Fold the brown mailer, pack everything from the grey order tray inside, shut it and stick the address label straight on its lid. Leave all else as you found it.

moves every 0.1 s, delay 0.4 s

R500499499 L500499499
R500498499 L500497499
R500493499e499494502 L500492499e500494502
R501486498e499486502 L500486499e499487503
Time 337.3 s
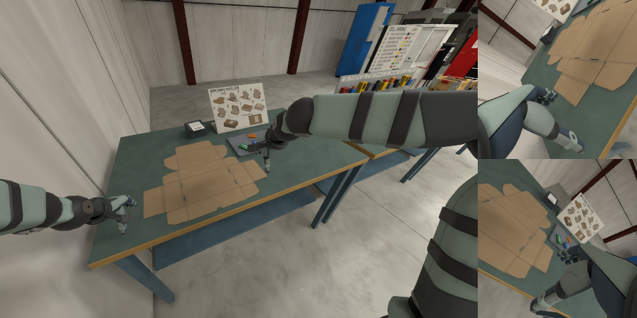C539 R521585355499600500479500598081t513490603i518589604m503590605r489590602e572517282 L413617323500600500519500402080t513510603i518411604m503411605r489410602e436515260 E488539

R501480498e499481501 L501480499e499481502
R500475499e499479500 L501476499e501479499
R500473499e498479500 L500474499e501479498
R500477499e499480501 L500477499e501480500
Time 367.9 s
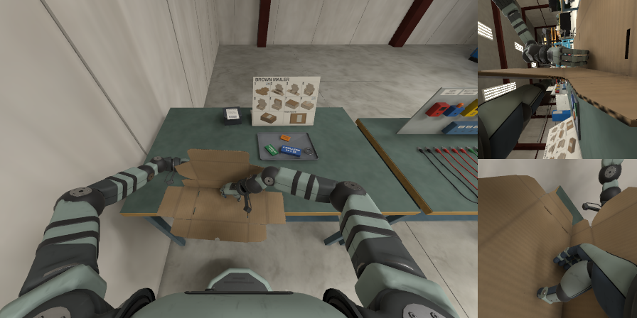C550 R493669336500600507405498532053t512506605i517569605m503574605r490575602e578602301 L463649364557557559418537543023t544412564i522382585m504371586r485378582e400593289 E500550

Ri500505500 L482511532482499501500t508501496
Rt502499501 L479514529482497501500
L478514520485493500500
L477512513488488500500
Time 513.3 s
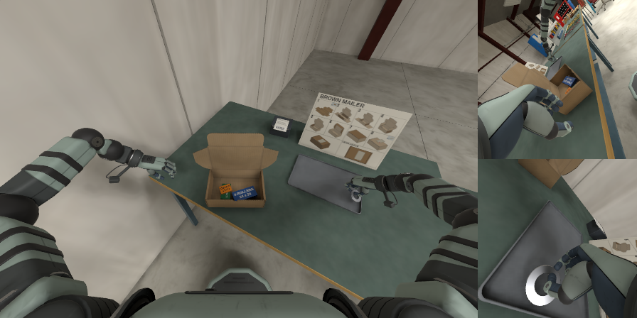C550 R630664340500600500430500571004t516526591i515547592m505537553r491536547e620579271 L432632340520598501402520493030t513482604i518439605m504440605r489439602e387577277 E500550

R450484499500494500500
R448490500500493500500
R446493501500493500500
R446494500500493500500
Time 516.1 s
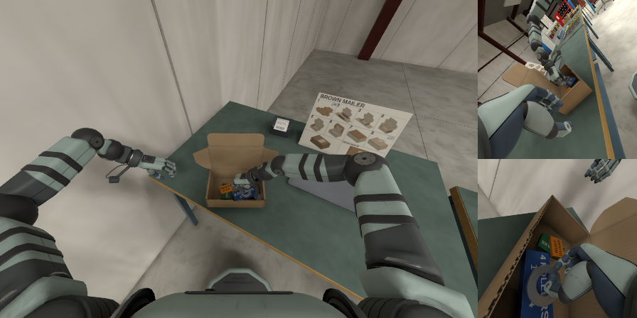C550 R503665343500600500407500536003t515527590i515548592m505537553r491536547e578579306 L432632339520598502402521493030t513482604i518439605m504440605r489439602e387577277 E500550

Ri500502500
Rt500496500i499504500
R501499498t500494500i499509499m500499503r500499502
Rt499497500i499507500m500499506r500499504
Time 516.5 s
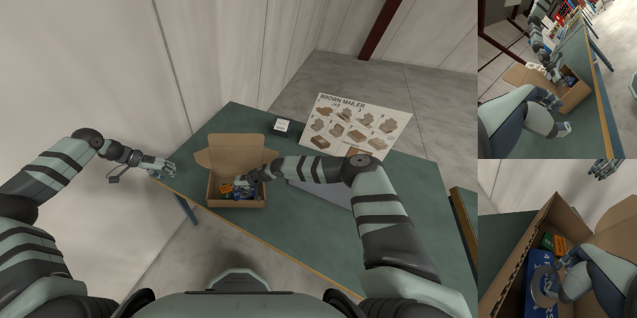C550 R503667343500600500406500535004t515526591i515548592m505537553r491536547e577580306 L432632340521598502402521493030t513482604i518439605m504440605r489439602e388577277 E500550

Rt499499500m500499507r500498505
Rt499501499r500499505
Rm500500504r500499504
Rr500500503
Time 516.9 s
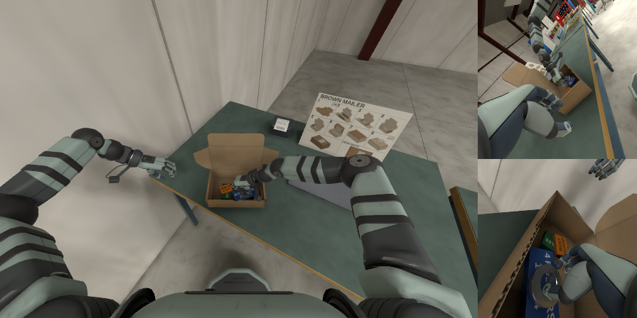C550 R503668343500600500406500535010t515522591i515552592m505537553r491535548e577580306 L432632339521598501402521493030t513482604i518439605m504440605r489439602e388577277 E500550

Rt500501500
hold
hold
hold
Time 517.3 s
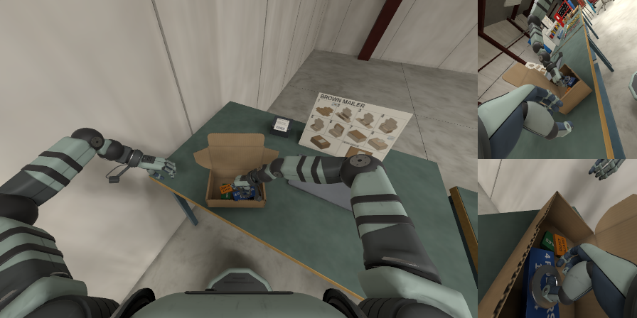C550 R503668343500600500406500535013t514521590i514557592m505536560r491534553e577580306 L432632340521598502402521493030t513482604i518439605m504440605r489439602e388577277 E500550

hold
R502500499
hold
Rt500499500
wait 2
R501487499
R501473499
R501460499e509480498
R504454498t500501500
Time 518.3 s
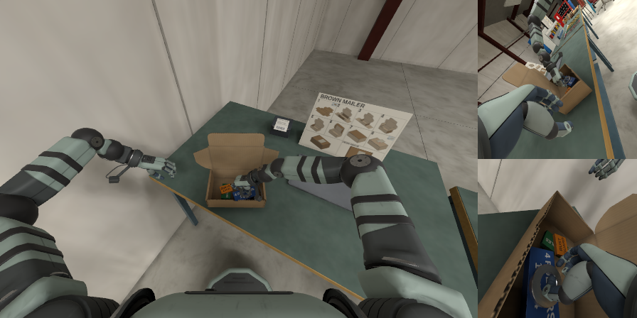C550 R504668343500600500406500535012t514522590i514557592m505536562r491534555e578580306 L432632340521598502402521493030t513482604i518439605m504440605r489439602e388577277 E500550

R516459497500499502500
R530471495501497503500
R543482494501496503500
R550487494501495503500
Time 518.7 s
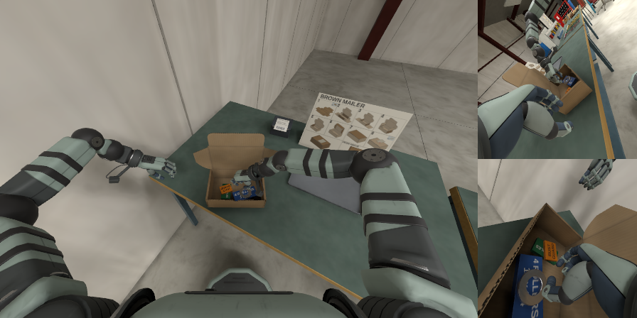C550 R504655343500600500406500535013t514521590i514557592m505536562r491534555e580574305 L432632339521598501402521493030t513482604i518439605m504440605r489439602e388577277 E500550

R552489493501494504500
R552490492500494504500e535499472
R552490493500495504500e531502472
R551489494501495504500
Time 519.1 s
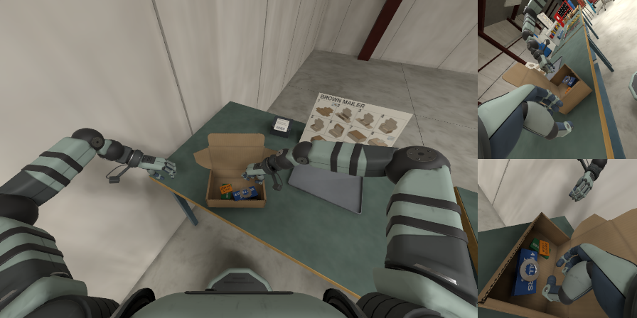C550 R518644341496600502405496531012t514522590i514557592m505536562r491534555e593566299 L432632340521598501402521493030t513482604i518439605m504440605r489439602e388577277 E500550

R551488496501493505500
R552488498500493506500
R552488499500493506500
R548488499501493505500
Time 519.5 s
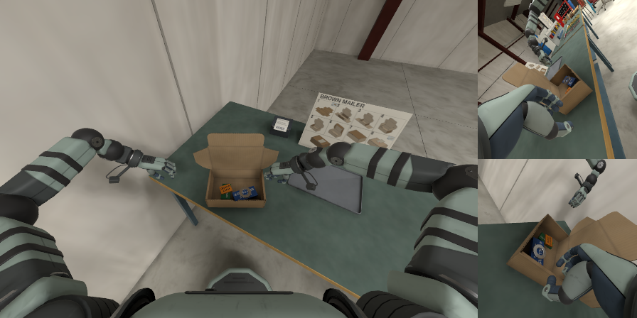C550 R541639339490599503403490523012t514522590i514557592m505536562r491534555e608565286 L432632340521598502402521493030t513482604i518439605m504440605r489439602e387577277 E500550

R529492499500496503500
hold
hold
R499499499
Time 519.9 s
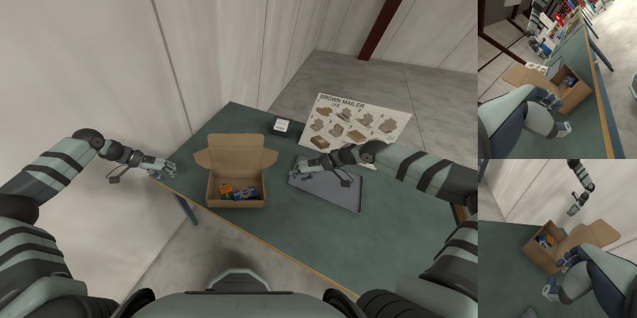C550 R563634338481598503403481512012t514522590i514557592m505536562r491534555e616564276 L432632340521598501402521493030t513482604i518439605m504440605r489439602e387577277 E500550

hold
Rt500498503i500503504m500500504r500500501
Rt500489511i500513512m499503518r500499511
Rt501478514i501525513m498520536r499509533
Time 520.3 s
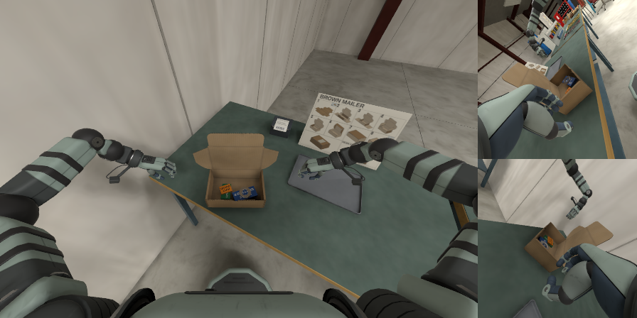C550 R568633338479598502403479510012t514522590i514557592m505536562r491534555e617563275 L432632340521598501402521493030t513482604i518439605m504440605r489439602e387577277 E500550

Rt500473510i502527507m498547538r498539546
Rt499478503i502518501m499545526r498554536
Rt498487499i503508499m500536509r499543516
Rt498493499m500517501r500524501
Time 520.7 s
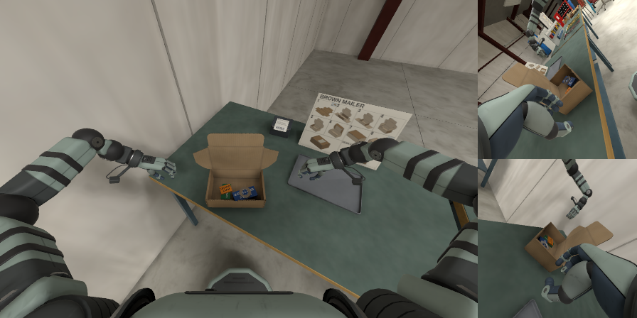C550 R568633338479598502403479510021t515517597i514565600m505536572r491532561e617563275 L432632340520598502402521493030t513482604i518439605m504440605r489439602e387577277 E500550

Rr500511498
hold
R498498501502498500500t500507501i500498501m500497499r500499499 L502498501501502500500t500503500i500497500m500496500r500497500
R495495507504492501500t500509501i500494501m500493499r500493500 L505495507504508499500t500507500i500493500m500493500r500493500
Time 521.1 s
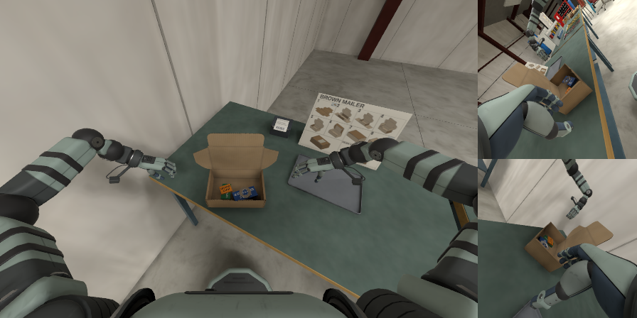C550 R568633338479598502403479510081t513492604i517589604m503584606r489581604e617563275 L432632340521598501402521493030t513482604i518439605m504440605r489439602e387577277 E500550

R493493513506487502500t500509501i500491501m500491500r500489500 L507493513506512498500t500510500i500490500m500490500r500490500e518486524
R491492516506486502500t500506500i500490500m500494500r500490500 L508492515506514498500t500512500i500489500m500489500r500489500e523480527
R491492515506486501500t500505500i500496500m500495500r500496500 L508491515507514498500t500510500i500491500m500491500r500491500e526482526
R491491514507486501500t500504500i500496500m500495500r500497500 L508491514507514498500t500506500e528482526
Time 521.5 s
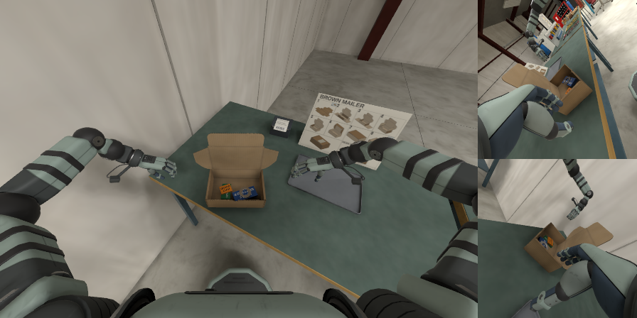C550 R567632339479598503403479507081t513493604i517588605m503587605r489587602e617563275 L432632341521598502402521496033t513483604i518438605m504438605r489437602e388577278 E500550

R491490513507486502500t500505500m500499500 L508491513507514498500i500498500e530482524
R491491513507486502500t500501500i501500500m500499500r500500499 L508489514507514499500e531484523
R492492514506486501500i500499500m500498500r500499500 L508490514507513499500e530490520
R491492515506486501500m500498500 L508491514507514499500e529494518
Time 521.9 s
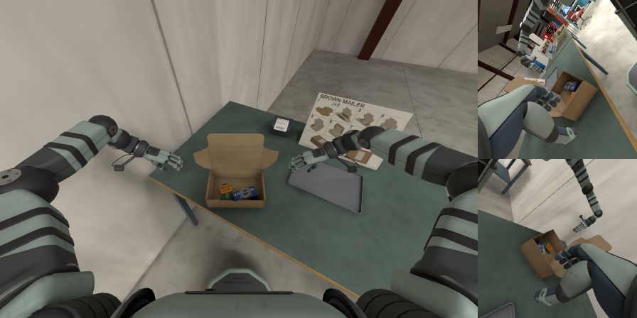C550 R563628346476597507404477484065t513501604i517578605m503579605r489577602e609560283 L436628347525597507405524518057t513495604i518426605m504426605r489425602e396569288 E500550

R485493514506486501500 L514494512506515499500e528498516
R472497510504485498500 L528498509504516502500e529499515
R464501509502485496500 L537502508502515504500e533503515
R466504512500488496500r500501500 L534504510502511504500e532508514
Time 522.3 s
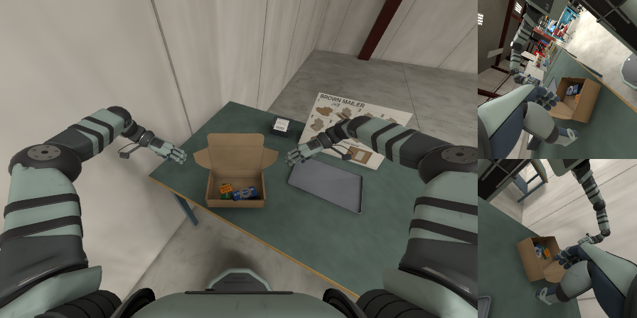C550 R559625353471595511411477461061t513503604i518576606m503577605r489576602e600559292 L440624354529595511411523540060t513497604i518425605m504425605r489424602e408562297 E500550

R472505515500492497500 L527505513502506503500e528514511
R477504513499497499500 L522504512502501502500e522514508
R480502508 L520503508e515513506
R480500501501502500500 L521500501e508506503
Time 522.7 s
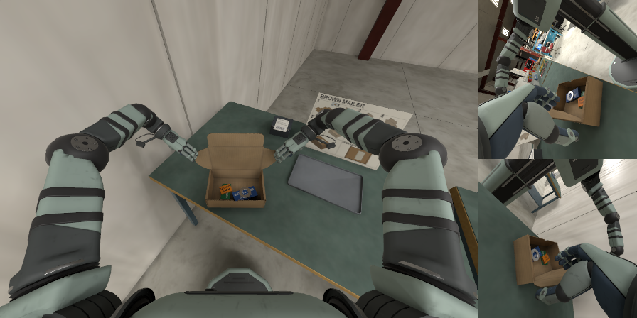C550 R547624358472595509421482441060t513503604i517576605m503576605r489576602e586559301 L452624359528596509422518561060t513497604i518425605m504424605r489424602e421561303 E500550

R482500495503505500500 L518500495501496500500e496497499
R490500489506509500500 L511500489504491500500e479487491
R496501485507513499500 L505501486506487499500e467487485
R497500484506515500500 L503500485504486499500
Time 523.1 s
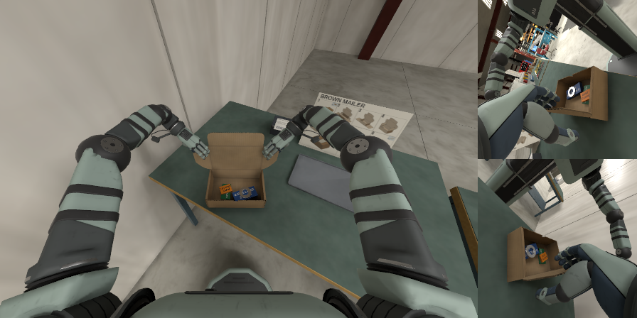C550 R537626364473596506424482438060t513503604i517576605m503576605r489576602e571566306 L462626364526596509424515563060t513497604i518425605m504424605r489424602e429565306 E500550

R497499487503516502500 L502499487501485498500
R498499490499516504500 L502500491499484496500
R497500491497516505500e525513488 L502500492497484495500
R495499491497517505500e523515488 L504500491496484495500
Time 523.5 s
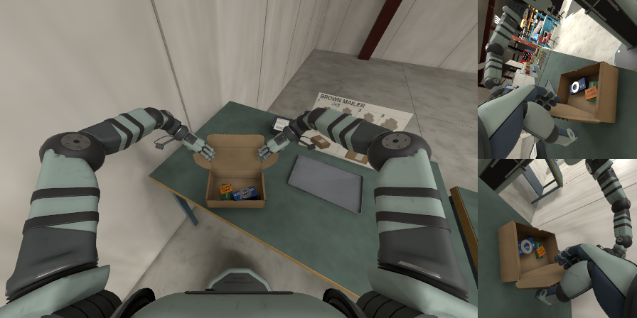C550 R533627360476595518415488449060t513503604i517576605m503576605r489576602e581560303 L466626361525595519415512552060t513497604i518425605m504424605r489424602e420560302 E500550

R493499489497516506500t501502501 L506499489497484494500
R491499487497515507500r499500500 L508498487497485493500r500500501
R488498486496513509500 L511498486496487492500
R484497488496508512500t501502501 L515497488496492489500
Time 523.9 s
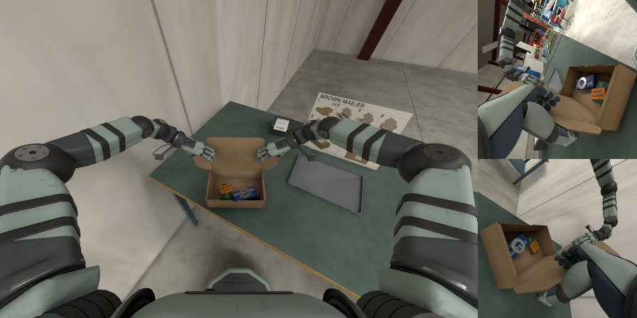C550 R531626357475594523406482472061t512502604i517576605m503576605r490576602e595562296 L467626357525594522406518530060t512497604i518425605m504424605r490424602e407561295 E500550

R482497490496503514500t501507501i500498500m500498500r500497500 L519497489495497486500t502496501
R479497492496499516500t502514500i500495500m500497500r500495500 L521498492495501484500
R484497494497498512500t502520500i500492500m500496500 L515498495497502488500t502494501
R502499498501500499500i500494500 L498500498501500500500t502493501
